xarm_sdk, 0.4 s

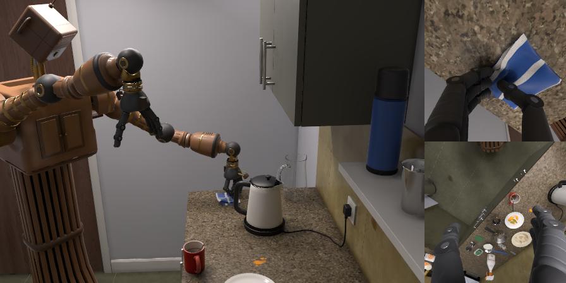R 681 2 556, 0 0 -100, 0 100 0, 126, tips 0 -75 145, 23 74 147, 0 74 147, -23 74 147. L 473 678 20, 0 -3 -100, -4 -100 3, 8, tips 0 12 142, 23 -14 145, 0 -13 145, -23 -14 145. Camera 1717 -712 986, -66 67 -35, 72 70 -3
right.set_servo_cartesian([680.7, 2.1, 556.0, -180.0, 0.0, -180.0])
right.set_gripper_position(850)
right.move_thumb(0.0, -75.3, 145.1)
right.move_index(23.0, 73.6, 146.7)
right.move_middle(0.0, 73.6, 146.7)
right.move_ring(-23.0, 73.6, 146.7)
left.set_servo_cartesian([472.8, 678.5, 19.7, 178.6, 0.0, -2.1])
left.set_gripper_position(52)
left.move_thumb(0.0, 12.3, 141.5)
left.move_index(23.0, -13.8, 145.1)
left.move_middle(0.0, -13.2, 144.8)
left.move_ring(-23.0, -14.2, 144.9)

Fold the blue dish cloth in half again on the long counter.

right.set_servo_cartesian([681.1, 2.2, 555.8, -180.0, 0.0, -180.0])
left.set_servo_cartesian([473.1, 678.4, 19.3, 178.5, 0.0, -2.1])
left.set_gripper_position(39)
left.move_thumb(0.0, 12.7, 143.6)
left.move_index(23.0, -11.9, 145.0)
left.move_middle(0.0, -11.3, 144.9)
left.move_ring(-23.0, -12.4, 146.0)
